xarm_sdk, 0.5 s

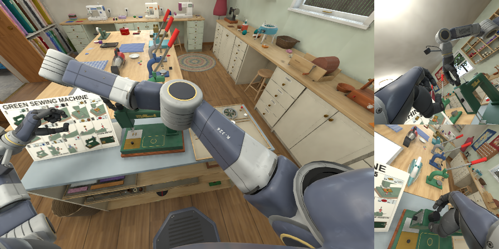R 573 197 273, 0 0 -100, 93 -37 0, 36, tips 15 22 124, 23 72 126, 6 73 126, -10 41 60, -22 40 54. L 515 364 273, 46 -79 -41, -23 34 -91, 12, tips 17 -28 106, 17 -66 108, 6 -43 74, -10 -40 66, -21 -39 59. Base. Head -11 50. Camera 110 -12 627, 63 -13 -76, -20 -98 0
right.set_servo_cartesian([573.5, 197.3, 272.7, 180.0, 0.0, 68.2])
right.set_gripper_position(318)
right.move_thumb(15.0, 21.6, 124.5)
right.move_index(23.3, 72.4, 125.9)
right.move_middle(6.0, 72.7, 125.5)
right.move_ring(-10.0, 41.4, 60.0)
right.move_little(-21.6, 40.0, 54.3)
left.set_servo_cartesian([515.1, 364.3, 272.5, -114.1, -1.2, -149.1])
left.set_gripper_position(105)
left.move_thumb(17.4, -27.8, 106.1)
left.move_index(17.5, -65.9, 107.8)
left.move_middle(6.4, -43.4, 73.8)
left.move_ring(-9.8, -40.4, 66.2)
left.move_little(-21.4, -39.3, 59.2)
base.move(0.0, 0.0, 0.0)
head.move(-11.4, 49.8)

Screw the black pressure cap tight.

right.set_servo_cartesian([574.7, 197.3, 272.3, 180.0, 0.2, 76.3])
right.set_gripper_position(313)
right.move_thumb(15.2, 20.7, 124.5)
right.move_index(23.3, 71.4, 125.9)
right.move_middle(6.2, 73.0, 125.5)
right.move_ring(-10.0, 40.4, 65.0)
right.move_little(-20.8, 39.5, 59.2)
left.set_servo_cartesian([515.1, 364.2, 272.6, -114.1, -1.2, -149.1])
left.move_thumb(17.0, -27.7, 106.0)
left.move_index(17.5, -65.8, 107.8)
left.move_middle(6.3, -43.9, 73.1)
left.move_ring(-9.8, -40.4, 66.3)
left.move_little(-21.2, -39.3, 58.6)
base.move(0.1, 0.1, 0.0)
